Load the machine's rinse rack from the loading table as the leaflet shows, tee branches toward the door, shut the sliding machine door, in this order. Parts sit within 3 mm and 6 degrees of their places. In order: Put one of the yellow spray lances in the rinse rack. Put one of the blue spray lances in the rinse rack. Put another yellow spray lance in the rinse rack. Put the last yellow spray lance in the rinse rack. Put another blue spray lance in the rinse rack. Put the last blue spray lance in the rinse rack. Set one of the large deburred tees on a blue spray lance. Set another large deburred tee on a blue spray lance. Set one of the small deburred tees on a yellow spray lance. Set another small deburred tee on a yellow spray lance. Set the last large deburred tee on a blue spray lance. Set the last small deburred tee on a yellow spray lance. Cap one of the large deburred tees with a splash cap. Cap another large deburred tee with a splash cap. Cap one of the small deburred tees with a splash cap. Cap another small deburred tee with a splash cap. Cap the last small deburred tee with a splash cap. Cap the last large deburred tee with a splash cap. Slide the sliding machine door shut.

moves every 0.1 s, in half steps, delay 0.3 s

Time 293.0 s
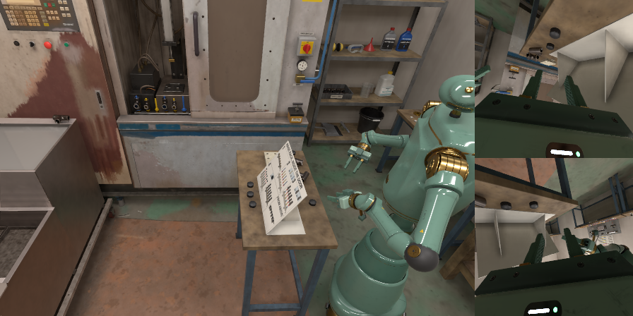C537 R652738545445554437576501435039e753717590 L617737497462554575411501454044e650694386

B533450528
B530453527
B528457525
B526460523
B523464520
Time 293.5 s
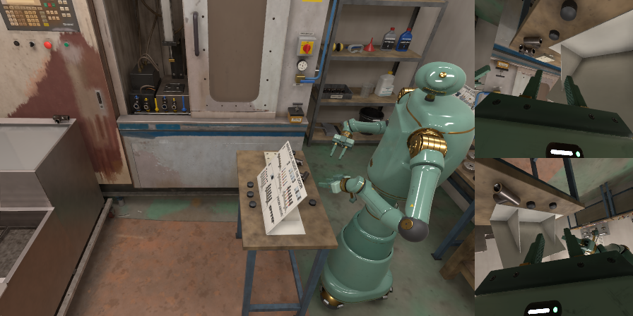C537 R641738572453554431583501444039e736717629 L611737520453554570417501444044e656694413

B520468518
B517473516
B514477513
B512482510
B509487507
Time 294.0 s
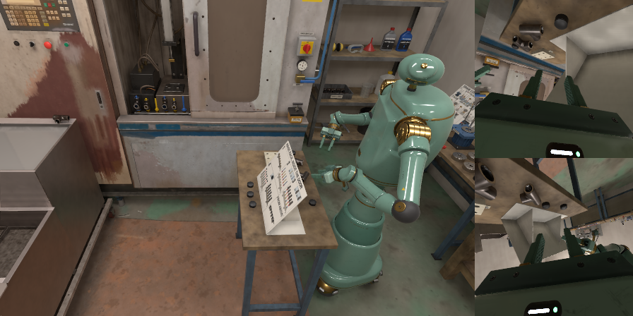C537 R631738590459554427587500451039e721717654 L606737535448554566422501437044e659694433

B505492505
hold
hold
hold
hold
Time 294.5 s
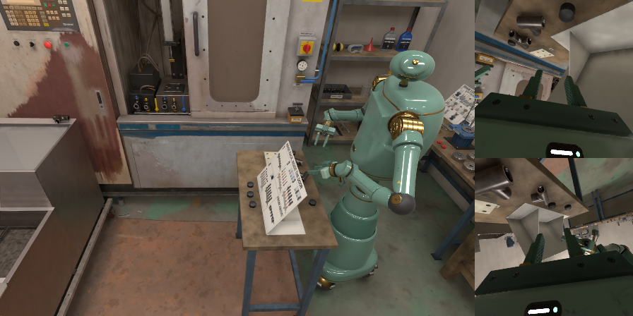C537 R626738597461554426589500454039e714717665 L603737542445554564424501435044e660694442

hold
R504498508 L502502507500498500505
R505496517 L503504514
R507494534 L506508530500494500500
R510492550 L507512547500492500500
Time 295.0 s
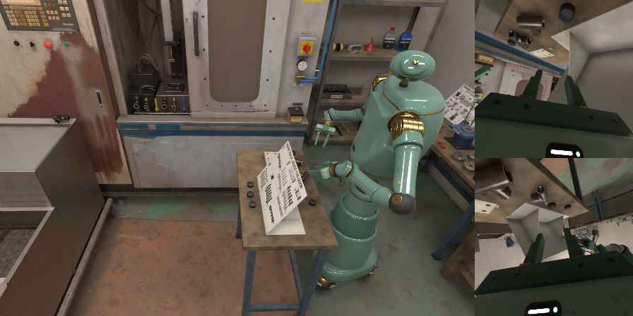C537 R626738597461555426589501454039e713717665 L603737542445554564424501435044e660694442

R513488564 L509516558500490500500
R515484571e526460539 L509518563500488500500
R517484572 L513520566500486500500
R517486570 L514520567500486500500
R515488565 L514520567500488500500
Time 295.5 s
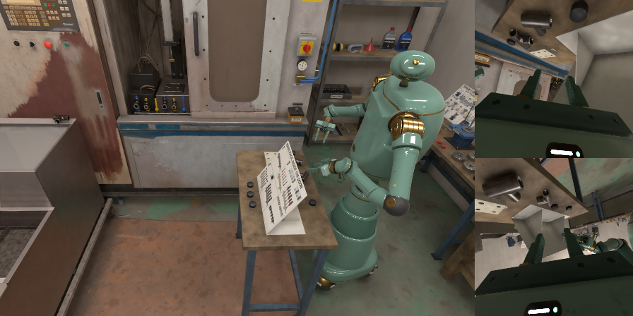C537 R628736608461555426589501454039e717710672 L604740551442554561428501431049e662705451

R512490555e519472519 L513518566500488500500
R507494539 L513518566500488500500
R505496523 L513520566500488500500e536536589
L511520565500486500500
L513520566500486500500
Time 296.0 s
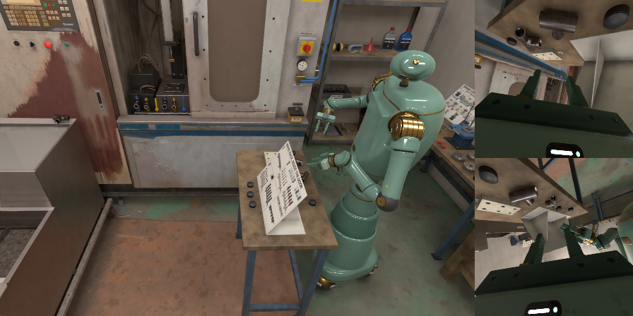C537 R632732626461554426589501454039e724700681 L607746569435554553437501422049e669722473

R500500500 L512520568500488500500
L512520568500488500500
L511520565500488500500
L512524562500490500500
L507536547500492500500
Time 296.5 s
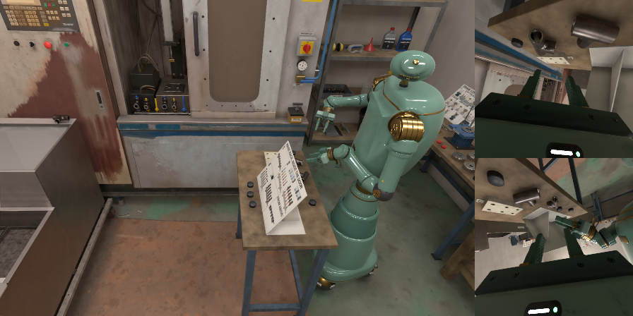C537 R633732629461555426589501454039e725699682 L610751587429554545447501415049e677729497

L500548530500494500500e489498532
L497554514
L495552507
L495538502
L497524501
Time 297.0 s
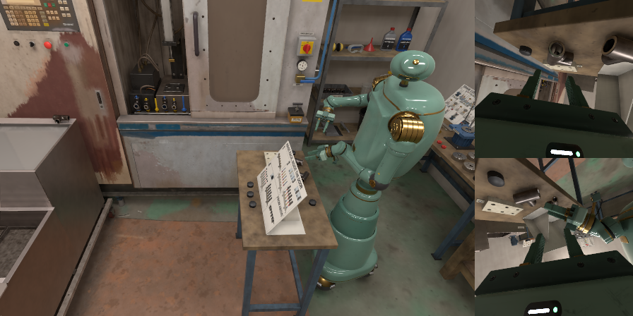C537 R633732629461555426589501454039e725699682 L612759601425554539454500411049e678729513

L500512500
hold
hold
hold
hold
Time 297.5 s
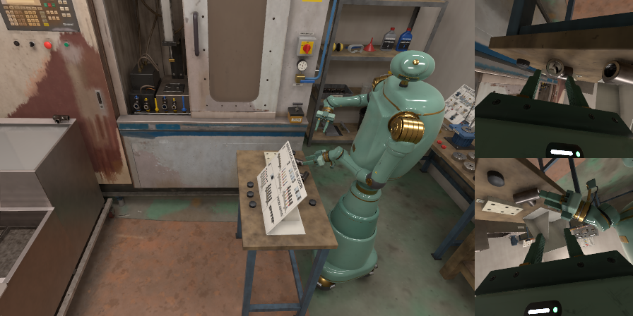C537 R633732629461555426589501454039e725699682 L611769603425554538455500411049e676729515

R500498500 L498498499
R498494499 L498494499
hold
hold
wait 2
L499502502
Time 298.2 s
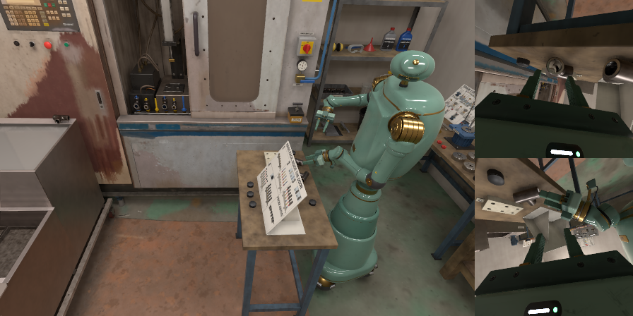C537 R632731629461555426589501454039e724698682 L611768603425554538455500411049e675729515

L497504501
L495506502
L493508502
L493508502
L493508502
L492508504e484498503
L492508504500502500500
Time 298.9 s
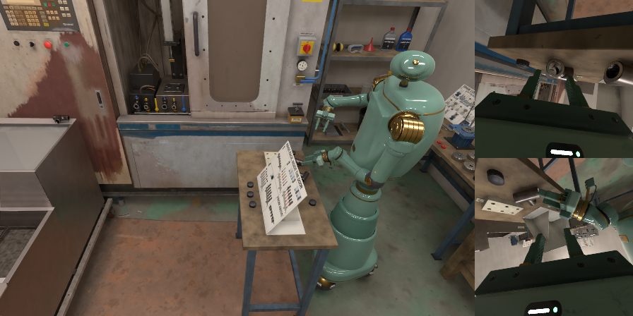C537 R632731629461555426589501454039e724698682 L610770603425554538455501411049e674729516

L492508504
L494508504
L492506504e483498505
L490506503
L490506503
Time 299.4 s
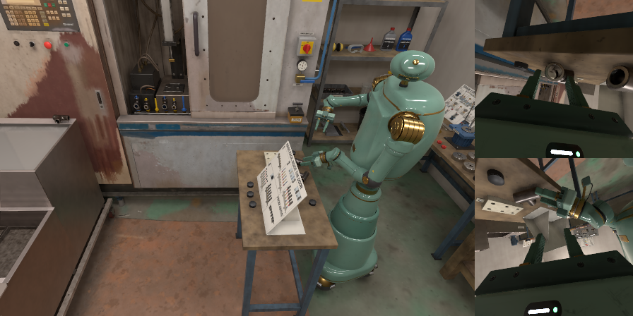C537 R632731629461555426589501454039e724698682 L607772604425554539454500411049e671728516

L494506504
L494506504
L492504506
L492504504e483496505
hold
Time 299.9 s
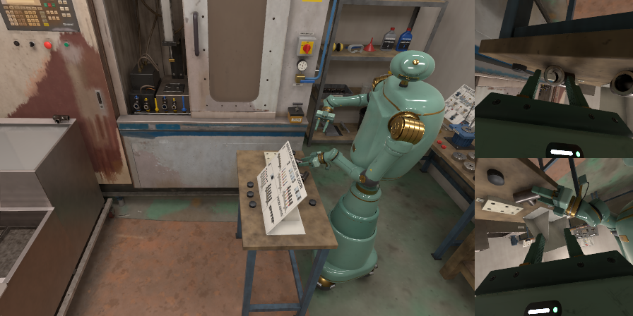C537 R632731629461555426589501454039e724698682 L605774605425554539454500411049e668728518

L498500499
hold
L500500500
hold
L500500500500500500460
L502500501500500500460
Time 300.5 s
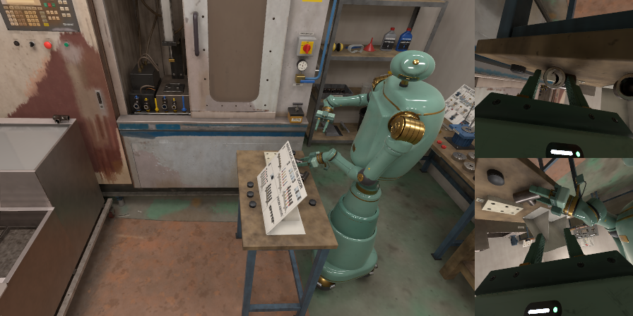C537 R632731629461555426589501454039e724698682 L604775606425554539454500411049e666727519

L500500500500500500463
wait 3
L502496501
L503494499
L503488499
L501480498
L498474499
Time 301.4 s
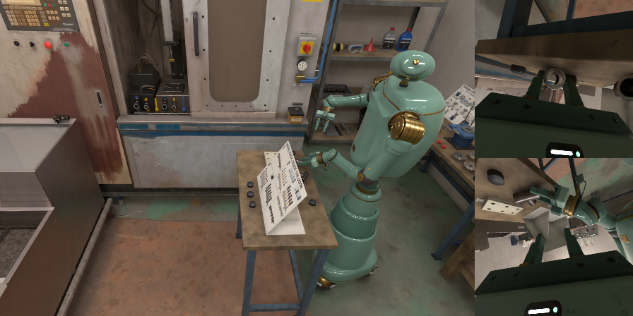C537 R632731629461555426589501454039e724698682 L604775606425554539454500411037e666727519

L500472500
L500474500
L500478500
L498484499
L498488499
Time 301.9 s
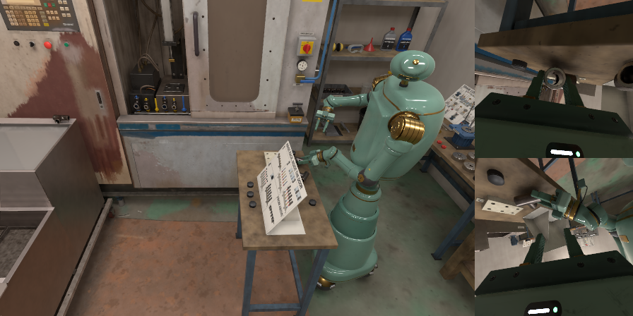C537 R632731629461555426589501454039e724698682 L604772606426555539454501411037e666727518

hold
hold
L503496499501500503500
hold
L502496501501500503500
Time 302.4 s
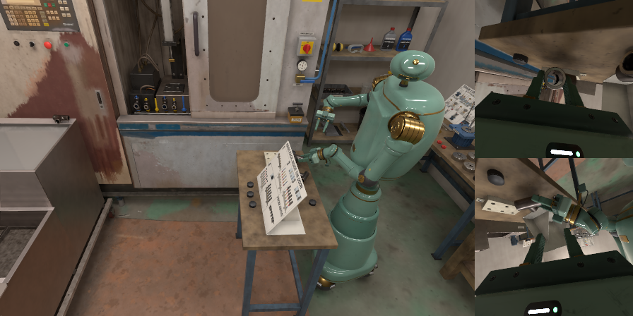C537 R632731629461555426589501454039e724698682 L604768606426555539454501411037e667727517

L500496500
L501496498
L502490494502498501500
L502480488503496497500
L502466482506492489500
L502452475507490486500
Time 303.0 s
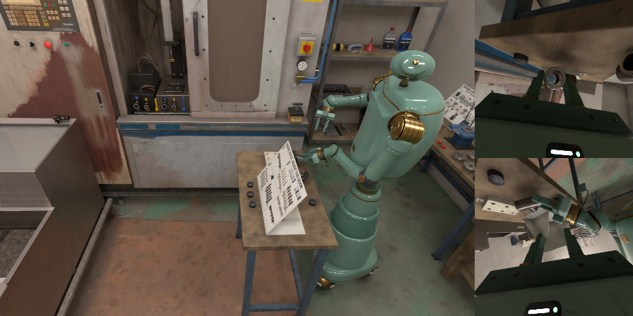C537 R632731629461555426589501454039e724698682 L604768606425554539454501411037e667728517

L504438470510488483500
L504432465512484479500
L504436465512482479500
L503446467513484477500e512500502
L505464468513482475500e499502496
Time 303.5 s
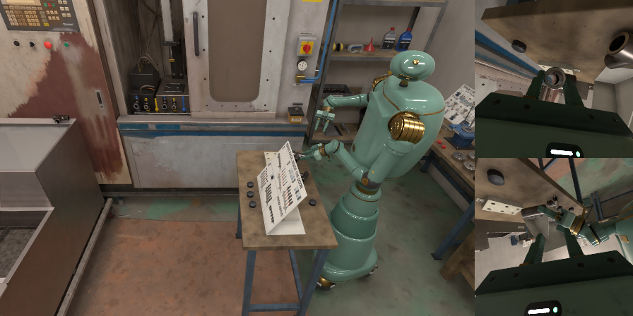C537 R632731629461554426589501454039e724698682 L605758601430561537461511408037e671728514

L506480466515482476500e496502492
L508490467516482474500e503502492
L510490467514482473500
L510492467514480473500e509498503
L509492469514480473500e501500496
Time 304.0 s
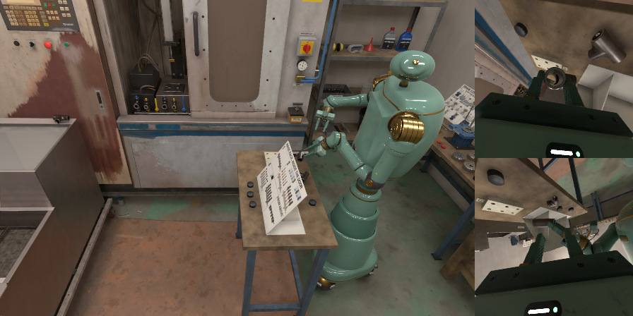C537 R632731629461554426589501454039e724698682 L606747591440572534481529406037e674729514

L509492469514480473500e496500494
L509492469514482473500e496500494
L509492469515482471500e496500492
L510490467515480471500e498500495
L511490468514480473500
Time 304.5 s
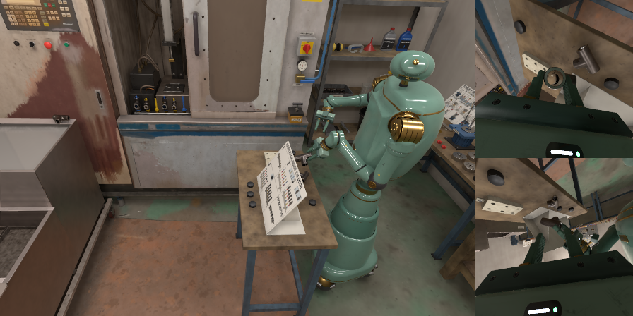C537 R632731629461555426589501454039e724698682 L608746583455582535507543410037e676729513

L511492468514482473500e508500501
L511490470515482471500e499498496
R501500498500500500504 L509488469514480473500
R498504493 L509490469512480472500e498500499
R495510485 L509490469513482471500e490502488
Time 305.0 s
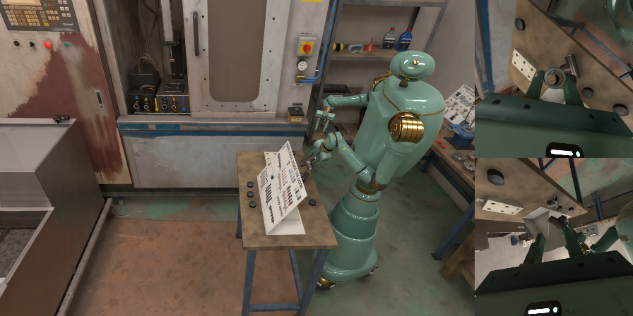C537 R632731629461554426589501454039e724698682 L611744574471587540534549420037e677729512

R489518473 L508488471515482471500
R483526458500502500500 L506488470515480471500
R480532448 L508488471515480471500
R478536443500502500500e477548458 L509488469515482471500
R475538440500504500500 L509488469515482471500
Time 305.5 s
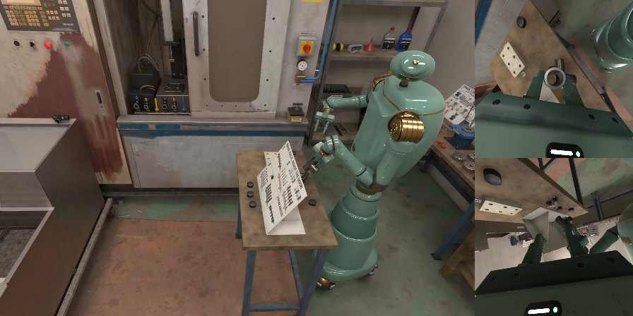C537 R631733626462554425589500454043e723701680 L614742566487587548560545434037e677729511

R475538438 L508488471513482471500
R477538439502502501500 L508488471513480471500
R477538441502504501500 L506488470515480471500e492500463
R478536441 L508486471515482471500
R480536442e482534443 L508486471515482469500
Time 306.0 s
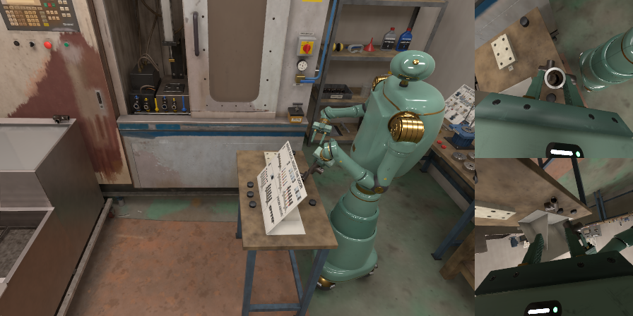C537 R625743610460554426588500453043e716713669 L616740558500582558580534451037e676729507

R481540446500502500500 L509486469515482471500
R481548451 L509486469515482471500
R481556457 L508486473511482474500
R481558464 L504488478510486478500e504496476
R485556471 L502492484508490484500
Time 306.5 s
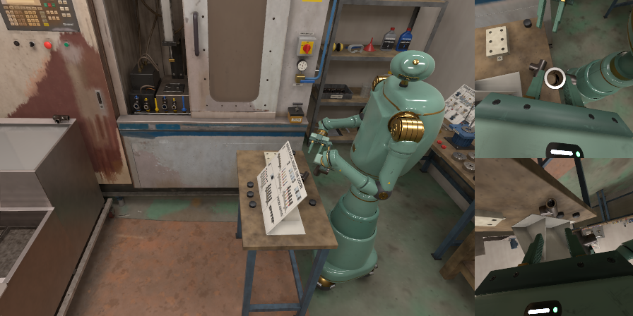C537 R619753596459554427587501451043e710722655 L618737551510573568593517468037e675729496

R489546477 L501494490506494489500
R493532485
R494520492 L501496498501498498500
hold
L500498500503500499500
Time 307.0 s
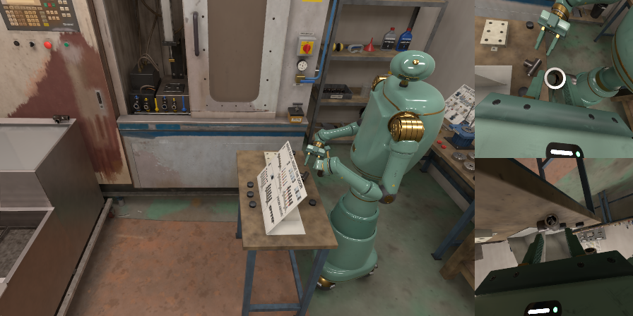C537 R614769585458554427587500451043e705727644 L619735545514564576598500482037e676728489

R502500501
hold
hold
hold
L502496501
